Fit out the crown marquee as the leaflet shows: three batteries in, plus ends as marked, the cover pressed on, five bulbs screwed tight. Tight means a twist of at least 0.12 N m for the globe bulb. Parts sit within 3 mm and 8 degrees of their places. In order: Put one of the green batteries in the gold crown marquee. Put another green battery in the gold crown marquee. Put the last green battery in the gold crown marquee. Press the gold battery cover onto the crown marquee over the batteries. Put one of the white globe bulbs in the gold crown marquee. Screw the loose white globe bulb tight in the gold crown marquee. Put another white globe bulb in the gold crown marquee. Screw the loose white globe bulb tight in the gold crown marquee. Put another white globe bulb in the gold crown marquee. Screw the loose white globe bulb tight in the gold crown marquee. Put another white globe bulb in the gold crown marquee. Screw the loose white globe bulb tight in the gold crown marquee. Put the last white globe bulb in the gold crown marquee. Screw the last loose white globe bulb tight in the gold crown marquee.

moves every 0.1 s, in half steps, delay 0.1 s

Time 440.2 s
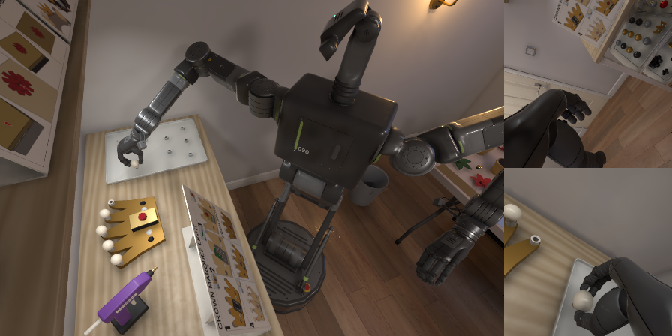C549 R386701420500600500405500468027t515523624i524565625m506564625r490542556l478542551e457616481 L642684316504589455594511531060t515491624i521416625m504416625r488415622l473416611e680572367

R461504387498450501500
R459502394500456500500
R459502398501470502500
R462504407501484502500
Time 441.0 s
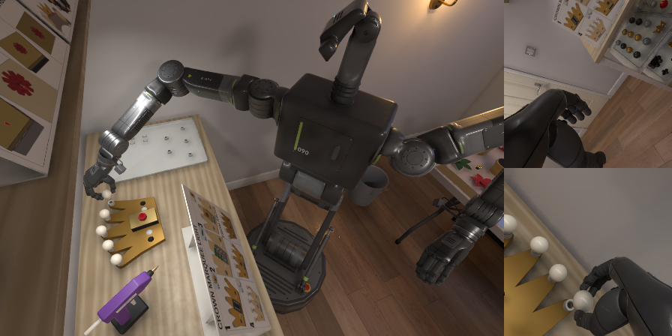C549 R373702390500600500418500442027t515523624i524565625m506564625r490542556l478542551e441620455 L642684316504589455594511531060t515491624i521416625m504416625r488415622l473416611e680572367

R499498498498500501500
hold
hold
hold
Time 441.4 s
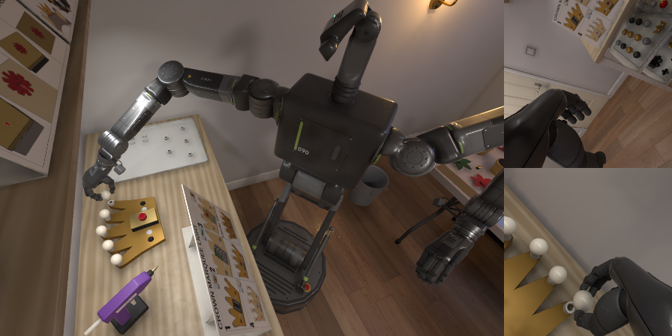C549 R373702390500600499418499442027t515523624i524565625m506564625r490542556l478542551e441620455 L642684316505589455594511531060t515491624i521416625m504416625r488415622l473416611e680572367

R499500498
R500504500
R501508502
R500510500t501518496i498488497m500494498r499501499
R499510498
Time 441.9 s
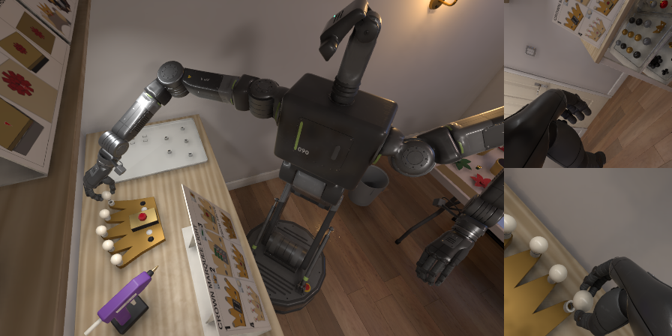C549 R373704390500600499418499442027t515523624i524565626m506564625r490542556l478542551e441621455 L642684316504589455594511531060t515491624i521416625m504416625r488415622l473416611e680572367

R499510498
R500510500
R500510500
R501508497
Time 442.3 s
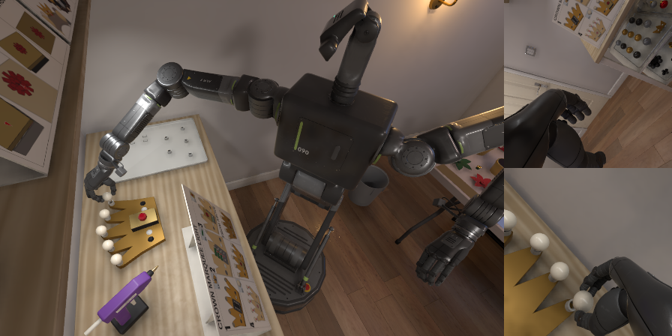C549 R373706390500600499418499442027t514523624i524565626m506565625r490543556l478542551e440621454 L642684316504589455594511531060t515491624i521416625m504416625r488415622l473416611e680572367

R501508496
R499510498
R499512498
hold
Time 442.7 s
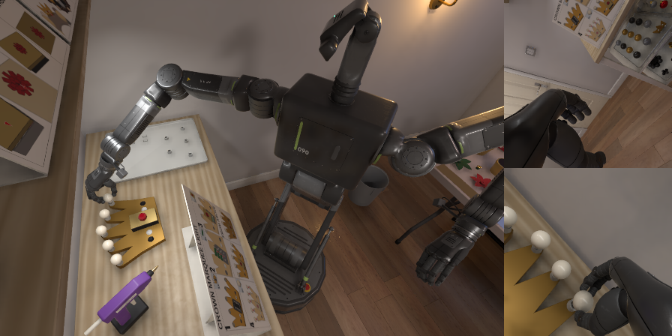C549 R373708390500600499418499442027t514523624i524565626m506565625r490543556l478542551e440622453 L642684316504589455594511531060t515491624i521416625m504416625r488415622l473416611e680572367

R501498497
hold
R499500498t503519496i498488496
hold
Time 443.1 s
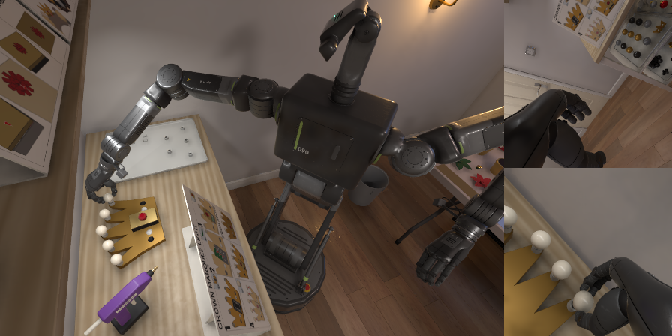C549 R373708390500600499418499442027t514523625i524565626m506565625r490543556l478542551e440622453 L642684316504589455594511531060t515491624i521416625m504416625r488415622l473416611e680572367

hold
hold
R502500499502522499500
R502502499502542499500
R501502497501552502500e501512496
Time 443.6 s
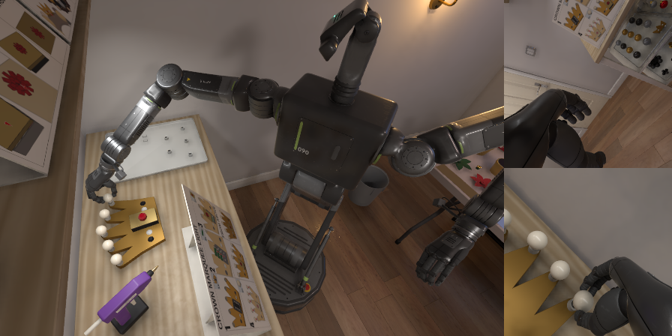C549 R373708390500600499411500454027t514523625i524565626m506565625r490543556l478542551e440622453 L642684316504589455594511531060t515491624i521416625m504416625r488415622l473416611e680572367

R501500497501562502500
R499502498500580500500e495524474
R499502498500594500500
R501502497502600499500
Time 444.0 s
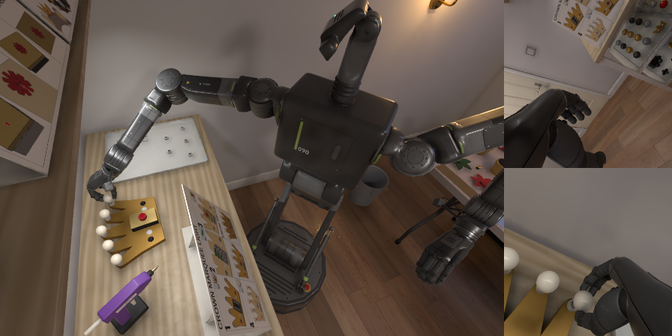C549 R373708391499600499400500506027t514523625i524565626m506565625r490543556l478542551e439626448 L642685316504589455594511531060t515491624i521416625m504416625r488415622l473416611e680572367

R501502496502604499500t504518495i498487496
R499502498502602499500
R499500498500602500500e492524403
R501500496502602499500
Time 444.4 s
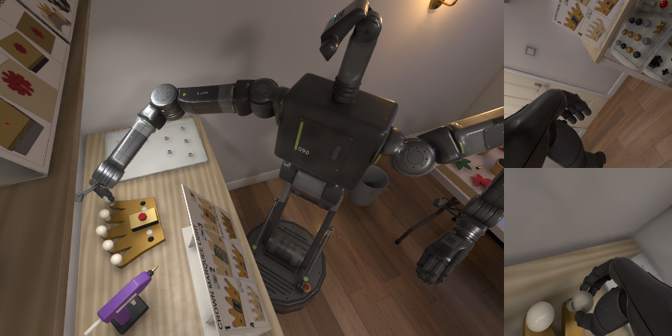C549 R373708391499600500437500578027t514523624i524564625m506564625r490543556l478542551e437632431 L642685316504589455594511531060t515491624i521416625m504416625r488415622l473416611e680572367

R501500496502586499500
R502500495502550499500t506519496m500495499
hold
R501500496500502500500
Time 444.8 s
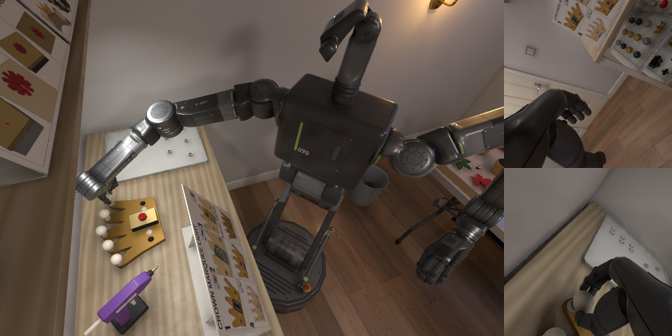C549 R374708391500600501464499593027t515523624i524565626m506565626r490543556l478542551e437635418 L642684316504589455594511531060t515491624i521416625m504416625r488415622l473416611e680572367

hold
Rt503516496i499489497
Rt501507499i499495499m500498499
Rt500499500i499500500m500501500
Ri499501500m500501500
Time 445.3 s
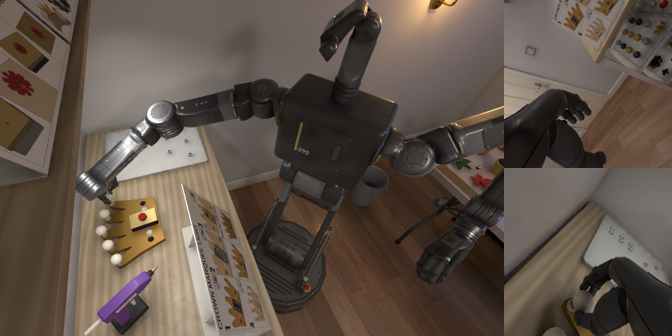C549 R374708391500600501464499593029t515522625i524566626m506566626r490543556l478542551e437635418 L642684316504589455594511531060t515491624i521416625m504416625r488415622l473416611e680572367

R499500496500496500500t500498500i500501500m500502500
R499500496500466500500t500498500i500502500m500502500
R499500496500430500500t500495500i500504500m500504500r500500501
R499500498500408500500t500497500i500506499m500507499r500499502l500499501
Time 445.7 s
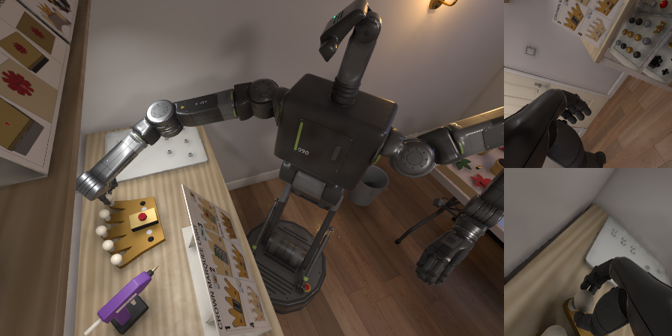C549 R373708391500600501449499586034t515520625i524569626m506569626r490543556l478542551e437633426 L642685316504589455594511531060t515491624i521416625m504416625r488415622l473416611e680572367

R500500500500402500500t501500500i500504499r500498506l501498505
R502500499499400498500m500502500r500499504l500499504
R502500499497400499500t500502500m500499500r501497504l500500504e508468580
R499500498498400501500r500498504l501499504
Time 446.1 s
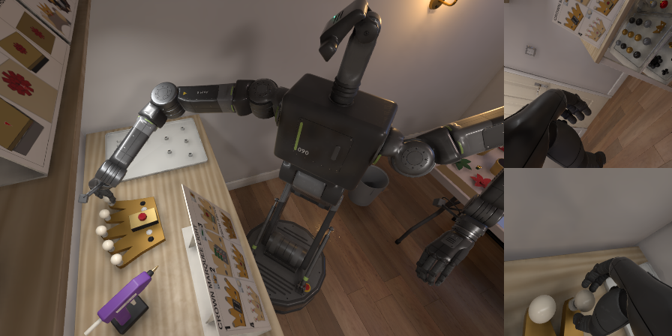C549 R373708390500600501405500532040t515519625i524573625m506574625r490541561l478540555e438628444 L642684316504589455594511531060t515491624i521416625m504416625r488415622l473416611e680572367

R499498498498402501500
R498496501500414500500r500500502l501499503
R498496501500430500500r500501501
R497500499499442498500r500501501l500500501
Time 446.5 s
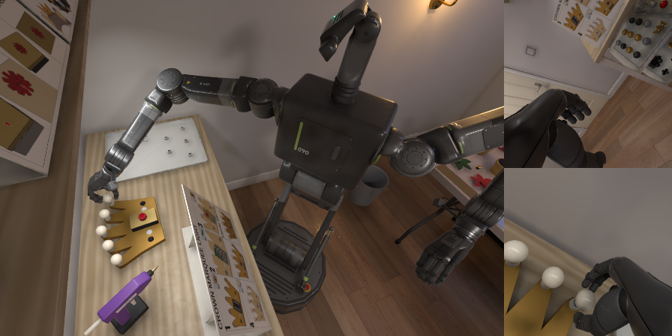C549 R374708390500600500408500462039t515520625i524573625m506574625r490539565l479539559e440624453 L642684316504589455594511531060t515491624i521416625m504416625r488415622l473416611e680572367

R497500499498452501500r500501501
R497498499498472501500
hold
hold
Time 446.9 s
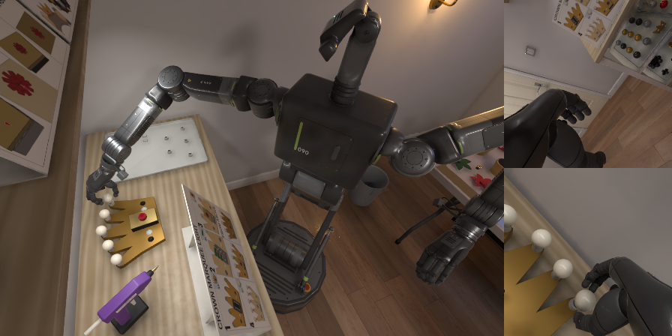C549 R373709390500600499418500442039t515520625i524573625m506573625r490540566l479539560e441624454 L642684316504589455594511531060t515491624i521416625m504416625r488415622l473416611e680572367

hold
Rt500505500i500496500m500495500
R499498498
R499496498500502500500t500505500i500496500m500495500
Rt500500499i500496500m500495500
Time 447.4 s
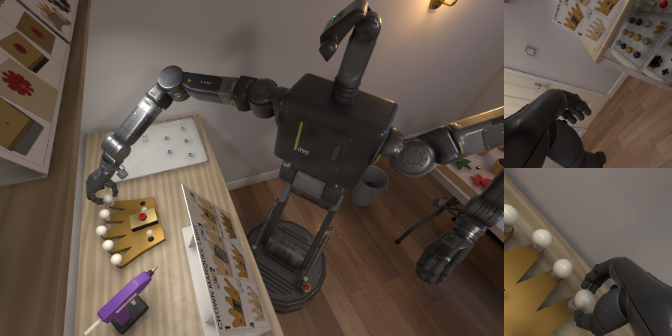C549 R373708390500600499418500443032t515523625i524570625m506569625r490540566l479539560e441624454 L642684316504589455594511531060t515491624i521416625m504416625r488415622l473416611e680572367

R499496498m500495500
R499496498500504500500t500503499i500501500m500499499
R502498499502524499500t501510498i500499499m500497498r500500499l500500499
R502498499502544499500t501517497i499495499m500494497r500500497l500500497
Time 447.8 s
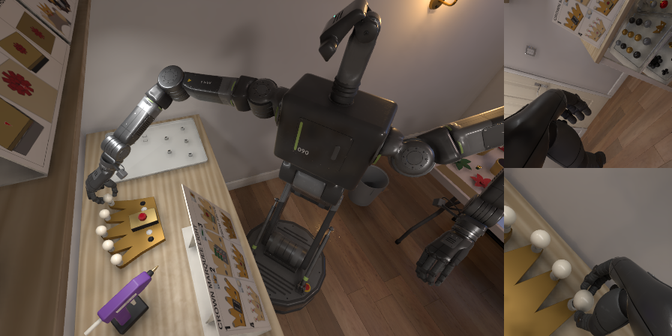C549 R373708390500600499416500446030t515523624i524569625m506568626r490540566l479539560e441624454 L642684316505589455594511531060t515491624i521416625m504416625r488415622l473416611e680572367

R501498496501556502500t502518496i499492498m500492497l501500497
R499498496501568502500i499491498m500491497r500500497e495518481
R499500496500586500500i499492498r500500497l501501497
R499500498500596500500
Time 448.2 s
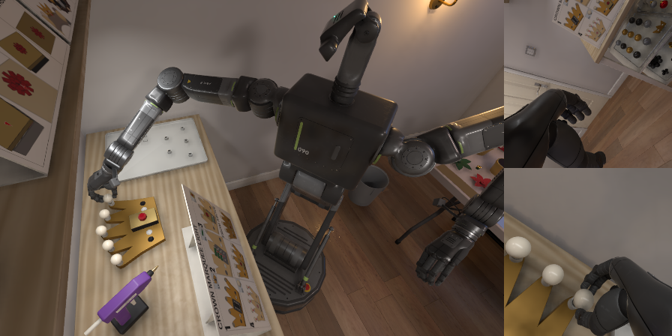C549 R373708391500600500401500487027t515526624i524568625m506567625r490540562l479539557e440627450 L642684316504589455594511531060t515491624i521416625m504416625r488415622l473416611e680572367

R499498498501600502500r500500497l500500498
R499500498503602501500r500501497l500500498
R499500498502602499500
R500498500502600499500
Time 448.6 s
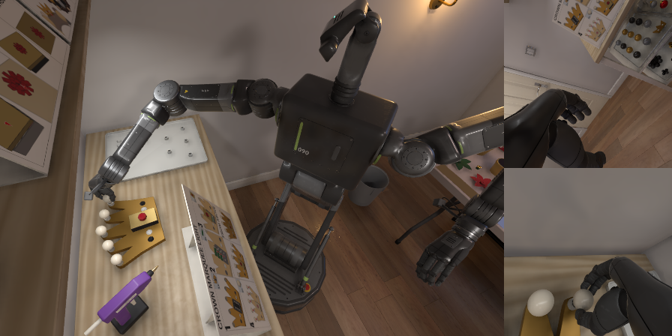C549 R373708391499600500417499555027t514525624i524568625m507567625r490540559l479540553e437634435 L642684316504589455594511531060t515491624i521416625m504416625r488415622l473416611e680572367

R500498500502600499500r499501498l500501498
R502498499502576499500
R502498499502538499500
Rt503517496r500502499l500501499
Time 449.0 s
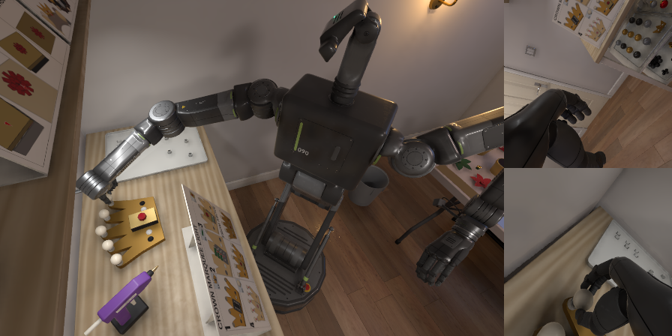C549 R373708391499600501463499593027t515525624i524568625m507567625r490541556l478541551e438638419 L642684316505589455594511531060t515491624i521416625m504416625r488415622l473416611e680572367

R503498501500502500500
hold
hold
hold
